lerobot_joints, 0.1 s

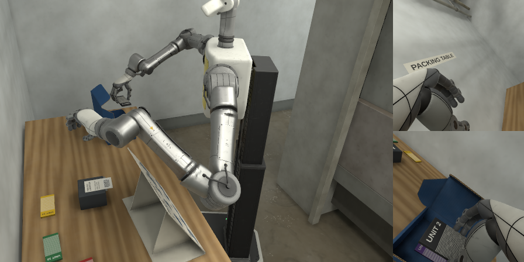R joints 36 81 -59 118 57 -36 28, 582 -361 210, 0 1 -100, 87 50 0, 50, tips 13 15 134, 26 81 135, 7 81 135, -11 46 60. L joints -4 57 25 130 86 -49 -10, 543 397 441, 53 -37 -77, -63 44 -64, 34, tips 15 -26 134, 25 -76 136, 6 -76 135, -11 -76 131. Torso joints 846. Base. Camera 173 1338 1009, -1 -87 -50, -100 -1 5
{"right_j1.pos": 36.2, "right_j2.pos": 80.6, "right_j3.pos": -59.0, "right_j4.pos": 117.9, "right_j5.pos": 56.6, "right_j6.pos": -36.2, "right_j7.pos": 28.0, "right_grip.pos": 48, "right_thumb_x.pos": 12.8, "right_thumb_y.pos": 15.1, "right_thumb_z.pos": 134.0, "right_index_x.pos": 26.2, "right_index_y.pos": 80.7, "right_index_z.pos": 135.1, "right_middle_x.pos": 7.2, "right_middle_y.pos": 81.5, "right_middle_z.pos": 135.0, "right_ring_x.pos": -10.8, "right_ring_y.pos": 46.2, "right_ring_z.pos": 60.1, "left_j1.pos": -3.8, "left_j2.pos": 57.0, "left_j3.pos": 25.3, "left_j4.pos": 130.1, "left_j5.pos": 86.4, "left_j6.pos": -49.3, "left_j7.pos": -10.4, "left_grip.pos": 33, "left_thumb_x.pos": 14.5, "left_thumb_y.pos": -25.9, "left_thumb_z.pos": 134.1, "left_index_x.pos": 25.2, "left_index_y.pos": -75.8, "left_index_z.pos": 135.8, "left_middle_x.pos": 6.3, "left_middle_y.pos": -76.1, "left_middle_z.pos": 135.1, "left_ring_x.pos": -11.0, "left_ring_y.pos": -75.8, "left_ring_z.pos": 131.0, "t1.pos": 846.2, "forward.pos": 0.0, "left.pos": 0.0, "turn_left.pos": 0.0}

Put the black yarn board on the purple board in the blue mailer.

{"right_j1.pos": 33.8, "right_j2.pos": 75.9, "right_j3.pos": -59.6, "right_j4.pos": 113.5, "right_j5.pos": 51.7, "right_j6.pos": -34.9, "right_j7.pos": 28.6, "right_grip.pos": 34, "right_thumb_x.pos": 13.6, "right_thumb_y.pos": 29.1, "right_thumb_z.pos": 132.0, "right_index_x.pos": 25.5, "right_index_y.pos": 74.0, "right_index_z.pos": 134.1, "right_middle_x.pos": 6.9, "right_middle_y.pos": 74.8, "right_middle_z.pos": 133.3, "right_ring_x.pos": -10.7, "right_ring_y.pos": 45.8, "right_ring_z.pos": 60.2, "left_j1.pos": -3.8, "left_j2.pos": 57.0, "left_j3.pos": 25.3, "left_j4.pos": 130.1, "left_j5.pos": 86.4, "left_j6.pos": -49.3, "left_j7.pos": -10.4, "left_grip.pos": 33, "left_thumb_x.pos": 15.0, "left_thumb_y.pos": -26.6, "left_thumb_z.pos": 134.3, "left_index_x.pos": 25.2, "left_index_y.pos": -76.2, "left_index_z.pos": 135.8, "left_middle_x.pos": 6.3, "left_middle_y.pos": -76.1, "left_middle_z.pos": 135.2, "left_ring_x.pos": -11.0, "left_ring_y.pos": -75.9, "left_ring_z.pos": 131.0, "t1.pos": 846.2, "forward.pos": 0.0, "left.pos": 0.0, "turn_left.pos": 0.0}
